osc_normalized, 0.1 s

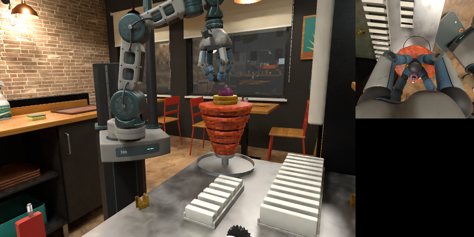R 358 311 369, 5 4 -100, -100 2 -5, 25, tips 0 -22 156, 23 0 157, 0 23 156, -22 0 156. Base. Camera 1122 -96 382, -93 31 -19, 32 95 -3

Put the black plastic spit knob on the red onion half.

[-0.050, 0.066, 0.028, -0.005, 0.003, 0.194, 0.87, 0.000, 0.000, 0.000, 0.000, 0.000, 0.000, 0.000, 0.000, 0.000, 0.000, 0.000, 0.000, 0.000, 0.000, 0.000]
